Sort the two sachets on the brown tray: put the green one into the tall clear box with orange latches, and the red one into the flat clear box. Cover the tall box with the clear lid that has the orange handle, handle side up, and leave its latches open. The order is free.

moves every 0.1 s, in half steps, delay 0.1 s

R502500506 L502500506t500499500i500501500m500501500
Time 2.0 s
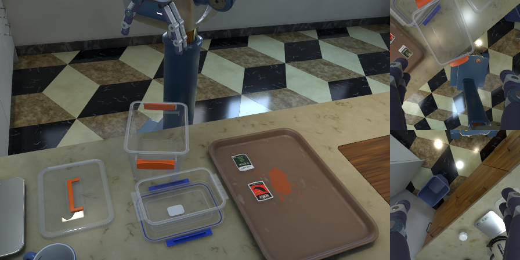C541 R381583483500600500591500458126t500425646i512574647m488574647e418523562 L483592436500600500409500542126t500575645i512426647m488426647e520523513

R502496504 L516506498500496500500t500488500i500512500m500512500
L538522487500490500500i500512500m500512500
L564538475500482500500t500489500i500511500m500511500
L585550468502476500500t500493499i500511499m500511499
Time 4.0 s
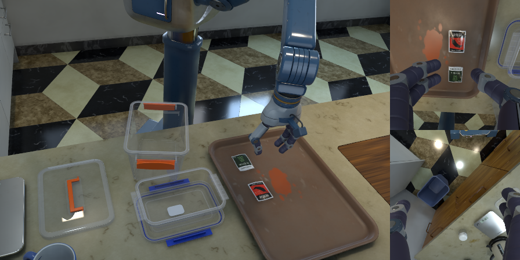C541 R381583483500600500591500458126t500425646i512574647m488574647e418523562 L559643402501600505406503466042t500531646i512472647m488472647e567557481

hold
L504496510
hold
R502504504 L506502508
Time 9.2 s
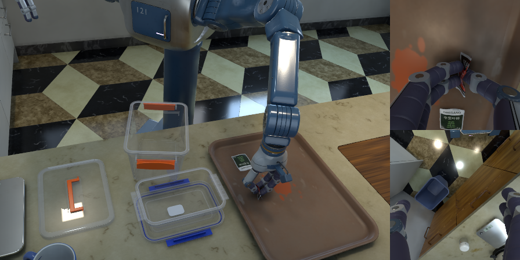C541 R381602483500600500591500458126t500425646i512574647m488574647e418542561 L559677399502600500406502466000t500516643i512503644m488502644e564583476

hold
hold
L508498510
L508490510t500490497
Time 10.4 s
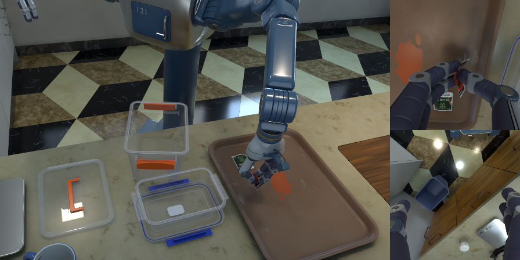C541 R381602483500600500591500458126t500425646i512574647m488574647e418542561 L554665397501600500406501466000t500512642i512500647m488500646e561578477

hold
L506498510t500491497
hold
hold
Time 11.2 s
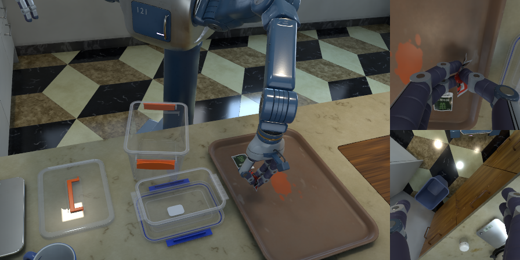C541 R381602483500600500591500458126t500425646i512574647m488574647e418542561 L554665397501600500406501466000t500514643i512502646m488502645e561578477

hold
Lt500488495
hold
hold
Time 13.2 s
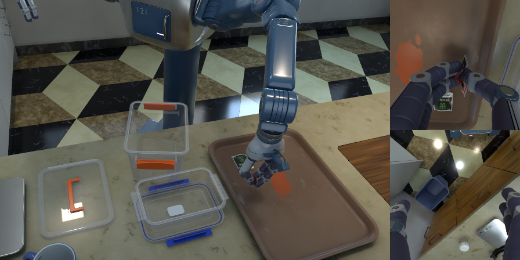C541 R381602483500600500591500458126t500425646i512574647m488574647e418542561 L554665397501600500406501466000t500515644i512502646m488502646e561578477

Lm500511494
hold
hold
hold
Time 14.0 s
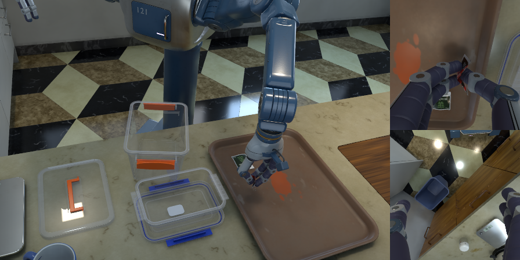C541 R381602483500600500591500458126t500425646i512574647m488574647e418542561 L552664396500600500406500465000t500515644i512502646m488502646e560578477

L426456481496496510500
L412458474496496510500
L410472474496496510500
L407492472494498510500
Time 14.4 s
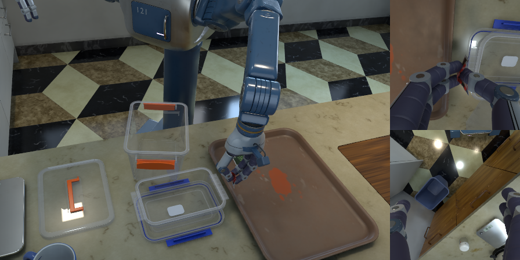C541 R381602483500600500591500458126t500425646i512574647m488574647e418542561 L535656390494600497407494464000t500515644i512502645m488502646e550576475

L408512474494496512500
L414534478494496512500
L422554485496496512500
L442564493498496510500
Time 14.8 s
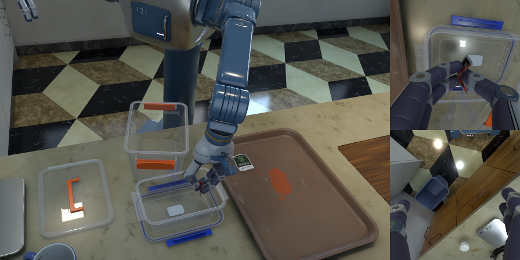C541 R381602483500600500591500458126t500425646i512574647m488574647e418542561 L516660383487599494408486462000t500514644i512502645m488502646e536582470

L462568499498496508500
L486556506
L498542510m500511494
L506520512t500494498i500503497m500502497
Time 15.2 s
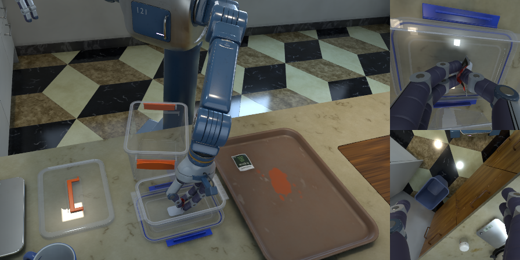C541 R381602483500600500591500458126t500425646i512574647m488574647e418542561 L508673380483598493410482461000t500514643i512501646m488502646e530593466

Lt500505501i500486500m500485500
L506502518t500512502i500481500m500480500
Lt500515503i500474501m500474502
L506504520502500500500t500510502i500481501
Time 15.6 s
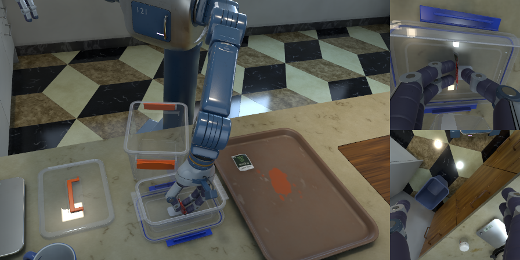C541 R381602483500600500591500458126t500425646i512574647m488574647e418542561 L508673379483598492410481461015t500520644i512488646m488489646e530593466

Li500489500
Lt500501500m500496500
Li500499500
hold
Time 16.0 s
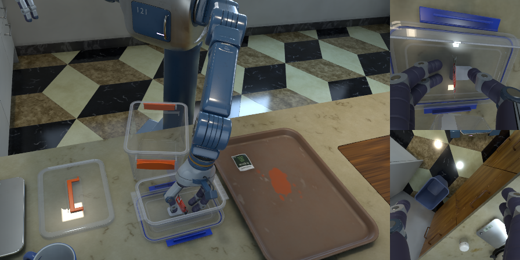C541 R381602483500600500591500458126t500425646i512574647m488574647e418542561 L508673379483598492410481462036t500527646i512474646m488474647e530593466

hold
hold
hold
L506504524
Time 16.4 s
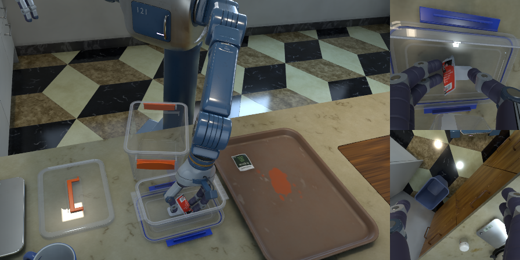C541 R381602483500600500591500458126t500425646i512574647m488574647e418542561 L508673379483598492410481461036t500527646i512474647m488474647e530593466

hold
L506504524
hold
hold
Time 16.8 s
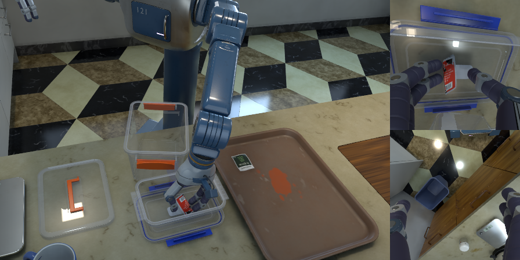C541 R381602483500600500591500458126t500425646i512574647m488574647e418542561 L508673380483598492410481461036t500527646i512474647m488474647e530593466

L506484520t500503500i500497500m500497500
L510460522
L522434526500498496500
L537426533502498494500
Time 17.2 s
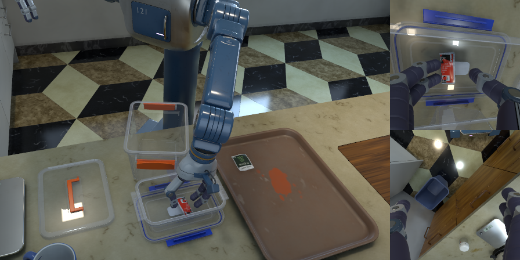C541 R381602483500600500591500458126t500425646i512574647m488574647e418542561 L509667380483598491410481461040t500529646i512472647m488472647e531590467

L559432543504498492500
L577454555508500490500
L583476570508502488500
L583492580508502488500
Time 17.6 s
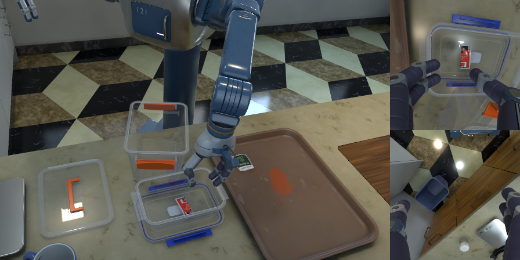C541 R381602483500600500591500458126t500425646i512574647m488574647e418542561 L520655387488599493409486461042t500530646i512471647m488471647e539578472

L576502585508502490500
L574510589508502490500
L572514591508502490500
L572516591508502490500
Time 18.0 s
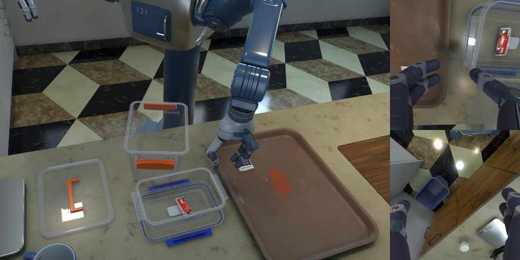C541 R381602483500600500591500458126t500425646i512574647m488574647e418542561 L534656403494600498407493463042t500530646i512471647m488471647e555568481

L570518591508502490500
L568518591508502490500
L558514579508502490500
L547510561508502492500
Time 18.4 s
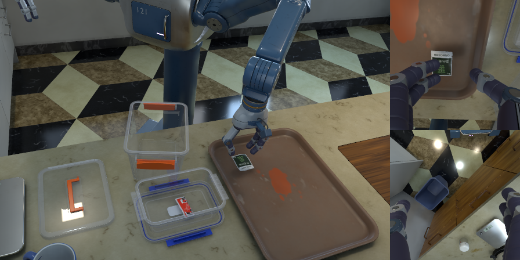C541 R381602483500600500591500458126t500425646i512574647m488574647e418542561 L547659420499600501406500465042t500530646i512471647m488471647e576570492

L529506539
hold
hold
hold
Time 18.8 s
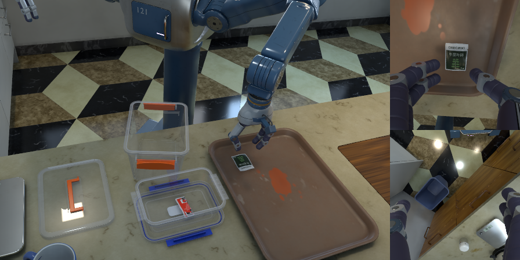C541 R381602483500600500591500458126t500425646i512574647m488574647e418542561 L550661425502600504406503466042t500530646i512471647m488471647e584574496

L508524512
L508552514
L508566514502498500500
L508560512
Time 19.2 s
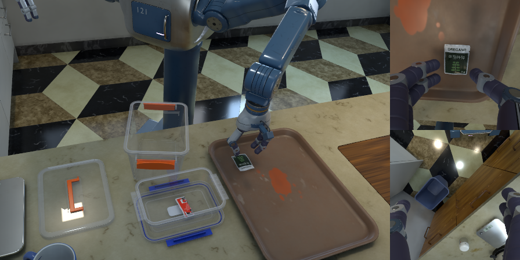C541 R381602483500600500591500458126t500425646i512574647m488574647e418542561 L550668425502600504406503466042t500530646i512471647m488471647e584576494

L508542510
L508526512
L508512512
Lt500495500i500505500m500505500
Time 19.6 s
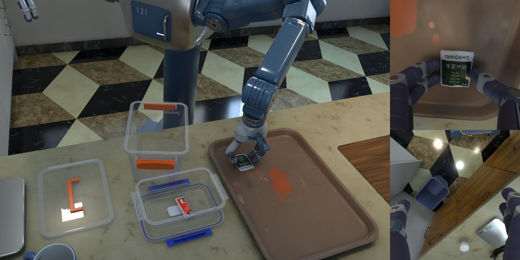C541 R381602483500600500591500458126t500425646i512574647m488574647e418542561 L550676425502600504406503466041t500530645i512471647m488471647e583579491

hold
Li500505500m500505500
Lt500495500i500505500m500505500
Li500505500m500506500
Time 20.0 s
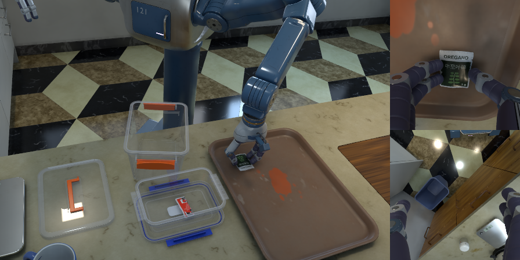C541 R381602483500600500591500458126t500425646i512574647m488574647e418542561 L550676425501600504406502466034t500528645i512476647m488477647e584579491

Lt500495500i500505500
Lt500495500i500505500m500506500
Lt500495500i500505500m500506500
Lt500495500i500505500m500506500
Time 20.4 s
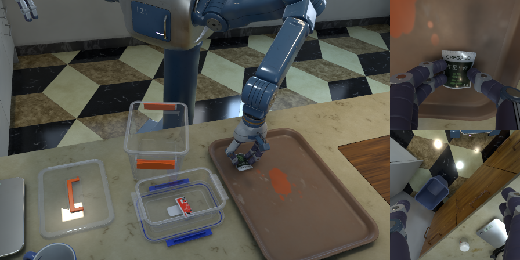C541 R381602483500600500591500458126t500425646i512574647m488574647e418542561 L550676425501600503406502466026t500525646i512482647m488483647e584579491

Lt500500499i500505500m500506500
Lt500501500i500505500m500506500
Li500505500m500506500
Li500505500m500506499
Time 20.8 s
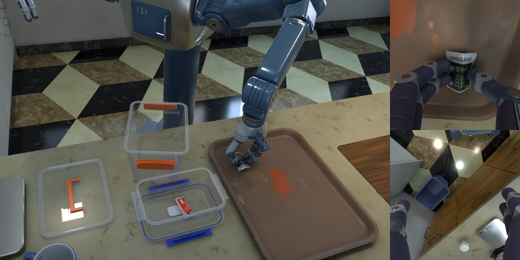C541 R381602483500600500591500458126t500425646i512574647m488574647e418542561 L550676425501600504406502466021t500526645i512487647m488489647e584579491

Li500505500m500506499
Li500505500m500506500
Li500505500m500505500
Li500505500m500505500
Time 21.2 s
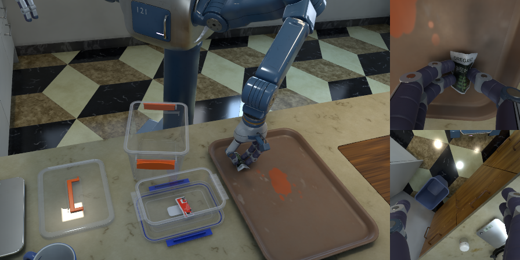C541 R381602483500600500591500458126t500425646i512574647m488574647e418542561 L550676425501600504406503466015t500526645i512492647m488495647e584579491

Li500505500
Li500505500m500503500
Lt500498500i500501500m500502499
Lt500490497i500505497m500507496
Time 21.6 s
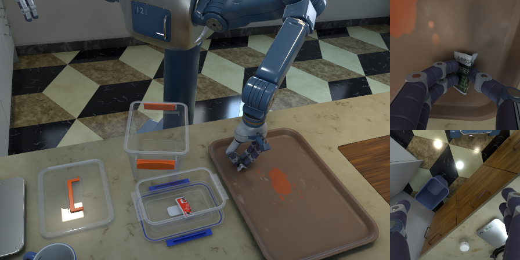C541 R381602483500600500591500458126t500425646i512574647m488574647e418542561 L550676425501600504406503466010t500526645i512498646m488499647e584579491

Lt500484495i500509495m500512494
Lt500482494i500511494m500512494
hold
hold
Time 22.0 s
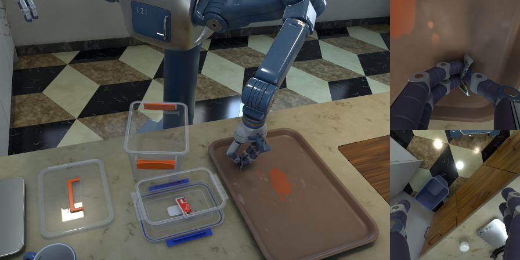C541 R381602483500600500591500458126t500425646i512574647m488574647e418542561 L550677425502600504406503466000t500516642i512503643m488504645e583579491

Lt500490497i500507497
hold
L508490512
L508480510i500508496
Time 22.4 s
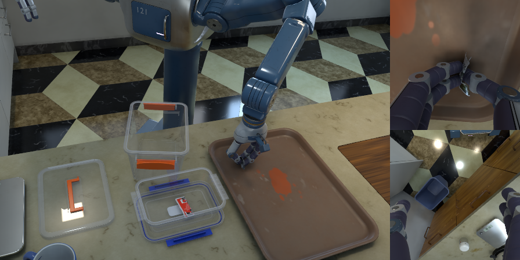C541 R381602483500600500591500458126t500425646i512574647m488574647e418542561 L550677425502600504406503466000t500516643i512503644m488504645e583579491

L504462510502502500500t500489496
L498448510502506500500
L492446510500510500500i500508496
L488454510500512500500
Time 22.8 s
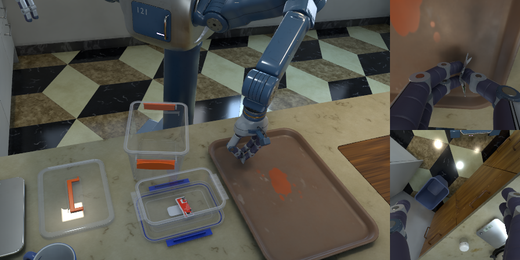C541 R381602483500600500591500458126t500425646i512574647m488574647e418542561 L549669425502600505405503469000t500517644i512504644m488505644e583577492

L494472510502510500500
hold
hold
Lt500487495
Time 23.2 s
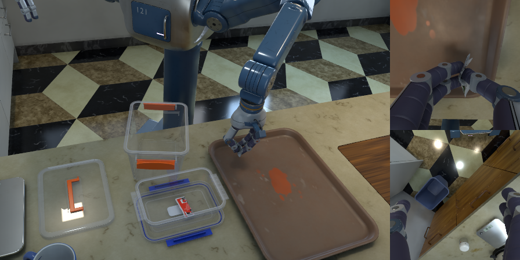C541 R381602483500600500591500458126t500425646i512574647m488574647e418542561 L547665425502600505403503474000t500518644i512505644m488505643e580573493

hold
hold
hold
hold
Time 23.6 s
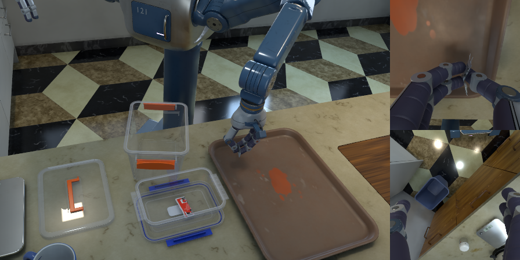C541 R381602483500600500591500458126t500425646i512574647m488574647e418542561 L547665425502600505403503474000t500519645i512507642m488507643e581573493

hold
hold
hold
hold
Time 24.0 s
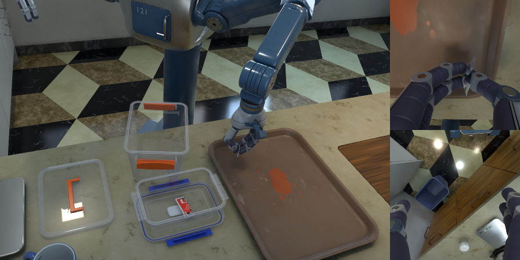C541 R381602483500600500591500458126t500425646i512574647m488574647e418542561 L547665425502600505403503474000t500519645i512508642m488507642e581573493

hold
hold
hold
hold
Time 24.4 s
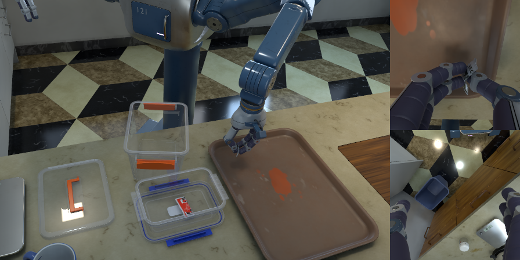C541 R381602483500600500591500458126t500425646i512574647m488574647e418542561 L547665425502600505403503474000t500519645i512507642m488507642e581573493

hold
hold
Li500504499
Lt500485493
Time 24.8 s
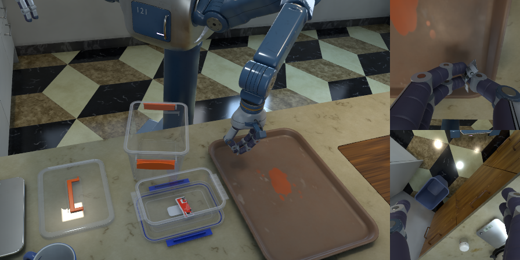C541 R381602483500600500591500458126t500425646i512574647m488574647e418542561 L547665425502600505403503474000t500519645i512508641m488508642e581573493

hold
Lt500486494i500506497
hold
Lm500510494
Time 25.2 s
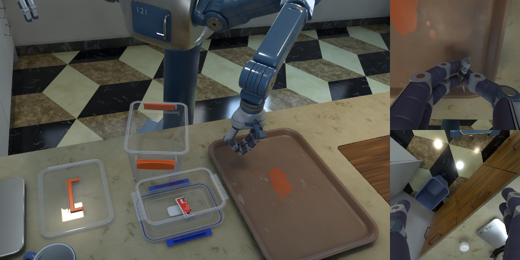C541 R381602483500600500591500458126t500425646i512574647m488574647e418542561 L547665425502600505403503474000t500514643i512503645m488503646e581573493

hold
hold
Lt500491497
Li500511494
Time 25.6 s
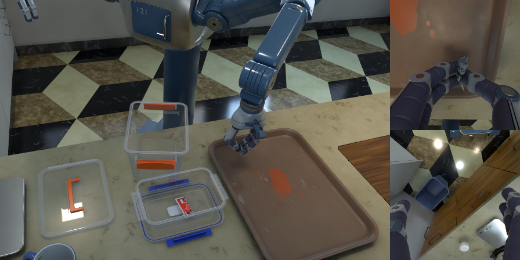C541 R381602483500600500591500458126t500425646i512574647m488574647e418542561 L547665425502600505403503474000t500513642i512501646m488501646e581573493

hold
hold
hold
hold
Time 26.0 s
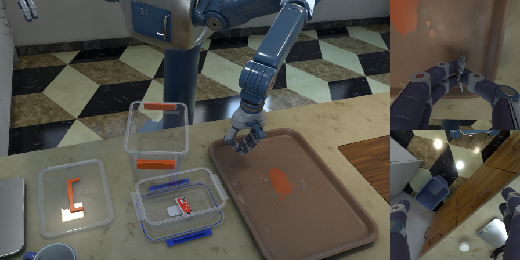C541 R381602483500600500591500458126t500425646i512574647m488574647e418542561 L547665425502600505403503474000t500513642i512501646m488501646e581573493

hold
hold
hold
hold
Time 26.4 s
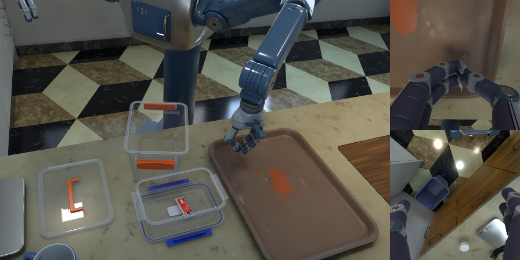C541 R381602483500600500591500458126t500425646i512574647m488574647e418542561 L547665425502600505403503474000t500513642i512501646m488501646e581573493

hold
L494486508500508502500
L480472508500518502500
L466458507500528502500
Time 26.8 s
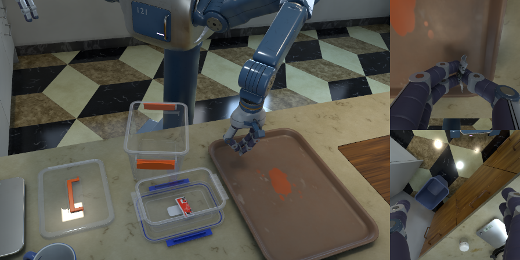C541 R381602483500600500591500458126t500425646i512574647m488574647e418542561 L546663425502600504403502478000t500514643i512501646m488502646e580572493

L458452505498536504500
L452450503498540504500
L452452503500538504500
L452452503500538504500
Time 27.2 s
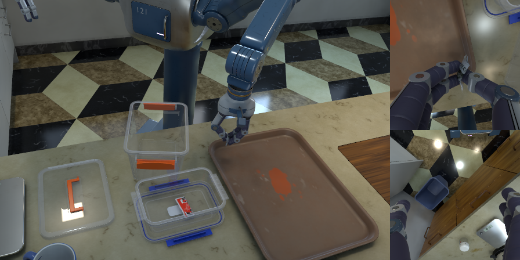C541 R381602483500600500591500458126t500425646i512574647m488574647e418542561 L536654424501600503400501503000t500514643i512501646m488502646e571564494

L454454503500538506500
L454456503500540506500
L454458503498540504500
L452462503498538504500
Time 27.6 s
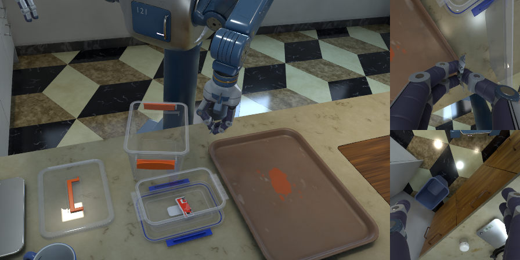C541 R381602483500600500591500458126t500425646i512574647m488574647e418542561 L525645424499600503405498531000t500514643i512501646m488502646e560556495

L450466501498538504500
L450474501500538504500
L450478501500540504500t500490496
L452484501498538504500
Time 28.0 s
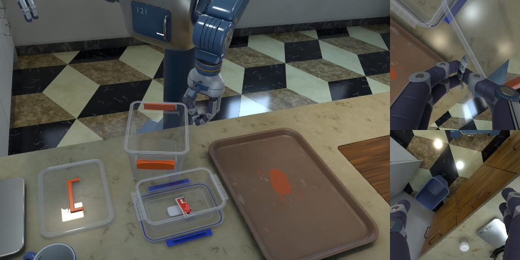C541 R381602483500600500591500458126t500425646i512574647m488574647e418542561 L514639423498600502417497556000t500514643i512501646m488503645e549551496

L452488501498538504500
L454496503498538504500
L454500503498540502500
L456508501498540502500
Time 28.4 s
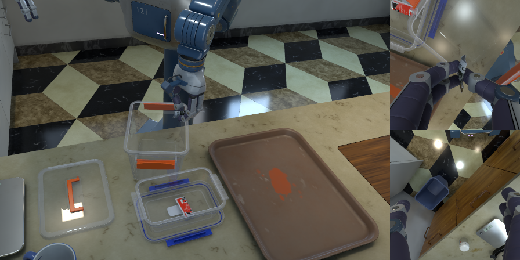C541 R381602483500600500591500458126t500425646i512574647m488574647e418542561 L502638423497600501439497579000t500515643i512501646m488503645e536550497

L460514501498538504500
L464520501498538504500
L470528501498538504500
L476534504498538502500
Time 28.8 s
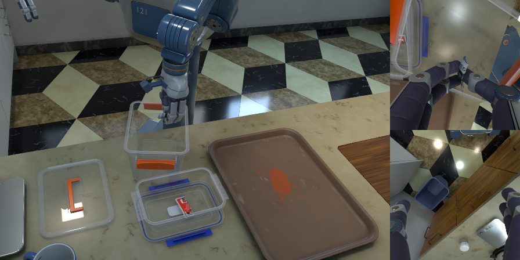C541 R381602483500600500591500458126t500425646i512574647m488574647e418542561 L495641422496600501459497591000t500515643i512501646m488503645e530551495

L480542504498540504500
L484548504498540504500
L490556502498538504500
L496564502496538502500
